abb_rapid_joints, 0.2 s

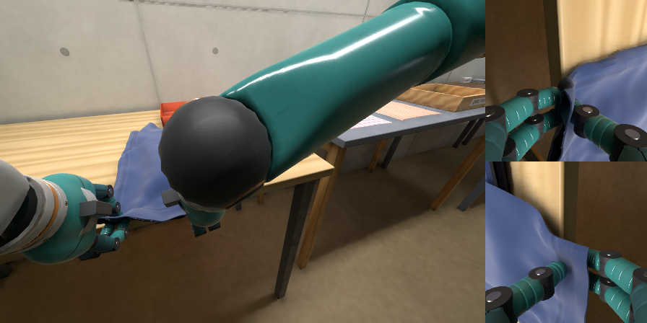R joints 76 36 -93 115 -156 79 104, 449 -35 24, 64 7 -77, -76 -8 -64, 8, tips 0 -7 145, 12 17 146, -12 19 147. L joints 88 44 -108 121 24 -70 -65, 452 95 29, 64 -7 -77, 76 -8 64, 0, tips 0 4 145, 12 -12 146, -12 -10 148. Torso joints 485. Base. Head -20 32. Camera 192 -31 264, 80 -29 -53, -34 -94 0
T_ROB_R: MoveAbsJ [76.1,35.7,-93.0,115.2,-155.5,79.4,104.0], vmax, fine, tool0;
T_ROB_R: g_MoveTo 8.2;
T_ROB_R: Set_thumb [0.0,-7.4,144.7];
T_ROB_R: Set_index [11.5,17.3,146.1];
T_ROB_R: Set_middle [-11.5,18.6,146.5];
T_ROB_L: MoveAbsJ [87.7,44.0,-108.5,120.9,24.3,-69.8,-65.0], vmax, fine, tool0;
T_ROB_L: g_MoveTo 0.0;
T_ROB_L: Set_thumb [0.0,4.5,145.5];
T_ROB_L: Set_index [11.5,-12.5,145.7];
T_ROB_L: Set_middle [-11.5,-9.7,147.8];
Set_torso [485.4];
Set_base [0.0,0.0,0.0];
Set_head [-20.0,32.0];

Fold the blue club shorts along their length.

T_ROB_R: MoveAbsJ [77.1,36.1,-93.3,116.1,-154.8,79.6,104.6], vmax, fine, tool0;
T_ROB_R: g_MoveTo 8.0;
T_ROB_R: Set_thumb [0.0,-6.8,144.9];
T_ROB_R: Set_index [11.5,17.0,146.1];
T_ROB_R: Set_middle [-11.5,18.3,146.5];
T_ROB_L: MoveAbsJ [87.6,44.0,-108.5,120.8,24.3,-69.7,-65.0], vmax, fine, tool0;
T_ROB_L: Set_thumb [0.0,-10.4,137.6];
T_ROB_L: Set_index [11.5,-4.2,142.5];
T_ROB_L: Set_middle [-11.5,5.5,140.8];
Set_base [0.1,0.0,0.0];
